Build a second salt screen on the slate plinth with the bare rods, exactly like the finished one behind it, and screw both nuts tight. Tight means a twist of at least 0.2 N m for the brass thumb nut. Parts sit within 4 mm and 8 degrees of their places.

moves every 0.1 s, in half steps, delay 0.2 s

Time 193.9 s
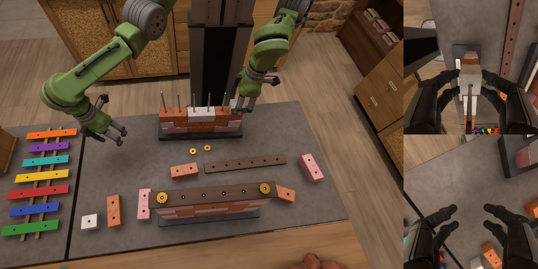C562 R426667340514599503595487472048t518468647i518532646m482533647r482468647e462596400 L535647362485599500505501400033t518524646i518475647m482475646r482524646e578605429

Lt500486496i500521493m500520494r500480494
Lt500501500i500501500m500501500r500499500
Li500499500m500499500r500501500
Lt500501500i500499500m500499500r500501500
Lt500501500i500499500m500499500r500501500
Lt500502500i500498500m500498500r500502500
Lt500506500i500495500m500495500r500506500
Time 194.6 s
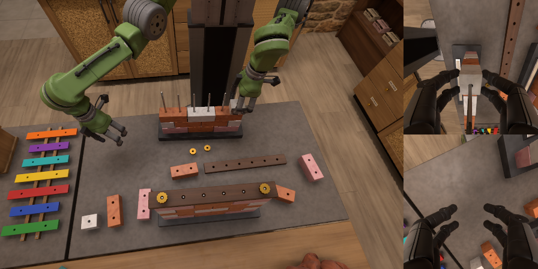C562 R426667340514599503595487472048t518468647i518532646m482533647r482468647e462596400 L535648362485599500505500400038t518527647i518472647m482472647r482527647e578605430

Lr500505500
Lt500503500m500497500r500503500
Li500499500m500499500
hold
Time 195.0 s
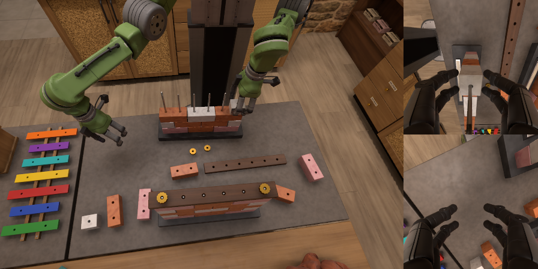C562 R426667340514599503595487472048t518468647i518532646m482533647r482468647e462596400 L535648362485599500505501400048t518532647i518468647m482468647r482532647e578605430

hold
L501480503t500502500i500498500m500498500r500502500
L503458504
L509444505500490500500
L515438506497480501500
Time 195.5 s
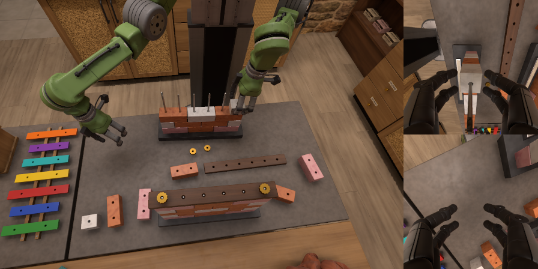C562 R426667340514599503595487472048t518468647i518532646m482533647r482468647e462596400 L535644363485599500505501400051t518534647i518467647m482467647r482533647e578604429

L520434506497474501500
L520434506497468501500
L521436499496466503500
L521440491496466503500
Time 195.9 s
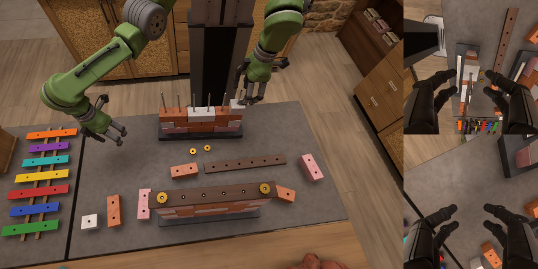C562 R426667340515599503595487472048t518468647i518532646m482533647r482468647e462596400 L539630363485599495524499403052t518534647i518466647m482466647r482533647e579597431

L524446476498464504500
L525452466498464504500
L524458458498466504500e487486473
L523462456496466503500e486494466
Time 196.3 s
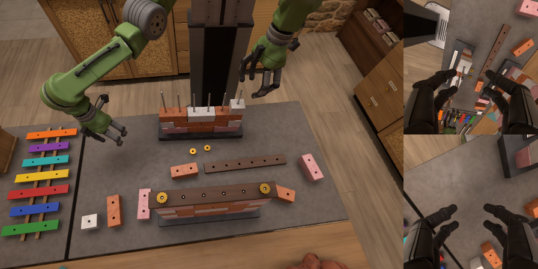C562 R426667340514599503595487472048t518468647i518532646m482533647r482468647e462596400 L544618358484598489548498413052t518534647i518466647m482466647r482533647e578591430

L524466449495466504500e487498460
L523470447497466505500
L522472446499466506500
L522472446499466506500e492488455
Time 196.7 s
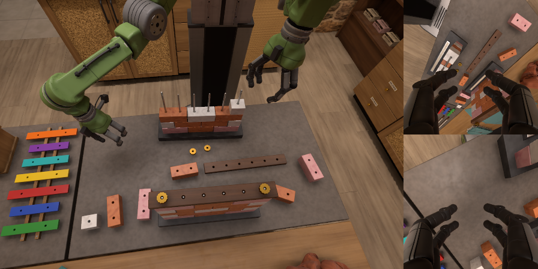C562 R426667340514599503595487472048t518468647i518532646m482533647r482468647e462596400 L549611347485597483569499428052t518534647i518466647m482466647r482533647e575589422

L522474446497464505500e494494452
L520476445497466505500e494492452
L521480443499466506500e495492450
L523484442501466507500e497494446
